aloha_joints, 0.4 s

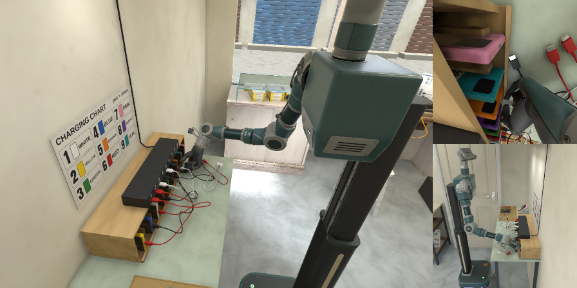R joints 7 21 10 71 66 -73 102, 534 -241 49, 58 81 -11, -12 -5 -99, 0, tips 14 39 105, 19 60 109, 6 45 62, -11 43 56, -22 42 51. Torso joints 905. Base. Camera 286 590 731, 8 -84 -54, -99 -12 3
[0.127, 0.366, 0.174, 1.243, 1.155, -1.273, 1.774, 0.00, 0.014, 0.039, 0.105, 0.019, 0.060, 0.109, 0.006, 0.045, 0.062, -0.011, 0.043, 0.056, -0.022, 0.042, 0.051, 0.905, 0.000, 0.000, 0.000]

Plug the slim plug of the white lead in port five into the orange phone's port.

[0.120, 0.373, 0.150, 1.284, 1.090, -1.242, 1.801, 0.00, 0.020, 0.057, 0.094, 0.022, 0.042, 0.096, 0.006, 0.045, 0.063, -0.011, 0.044, 0.056, -0.021, 0.041, 0.052, 0.905, 0.000, 0.000, 0.000]
